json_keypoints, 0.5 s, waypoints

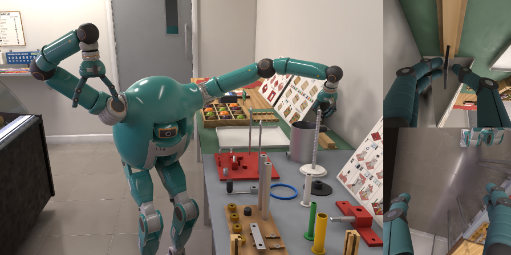R 288 -350 307, 0 0 -100, 0 100 0, 126, tips 0 -75 146, 12 74 147, -12 74 147. L 425 676 121, -36 23 -90, -49 -87 -2, 16, tips 0 17 146, 12 -15 146, -12 -16 147. Base. Camera 1534 -638 629, -83 45 -33, 48 87 -2
{"right": {"points": [287.8, -350.5, 427.4, 287.9, -423.5, 307.4, 287.8, -277.4, 307.4], "thumb": [0.0, -74.9, 145.6], "index": [11.5, 73.6, 146.7], "middle": [-11.5, 73.6, 146.7]}, "left": {"points": [469.2, 648.3, 229.3, 416.7, 660.6, 120.6, 434.2, 691.6, 121.5], "thumb": [0.0, 17.1, 145.6], "index": [11.5, -15.4, 146.5], "middle": [-11.5, -15.9, 147.0]}, "base": [0.0, 0.0, 0.000]}

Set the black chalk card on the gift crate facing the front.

{"right": {"points": [287.7, -350.4, 427.4, 287.8, -423.5, 307.4, 287.7, -277.4, 307.4]}, "left": {"points": [468.6, 648.6, 229.2, 418.7, 665.7, 120.7, 430.9, 687.2, 121.3], "thumb": [0.0, 12.1, 145.6], "index": [11.5, -10.4, 146.5], "middle": [-11.5, -9.9, 147.0]}, "base": [-0.2, 0.0, 0.000]}
